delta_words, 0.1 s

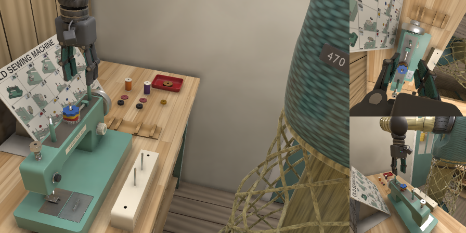R -213 393 718, 0 100 0, 98 0 -22, 48. Base. Camera 694, 5 58 81, 100 -9 0

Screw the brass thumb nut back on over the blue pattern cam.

R right 14 away 48 tipaway 0 close 5 B500500500
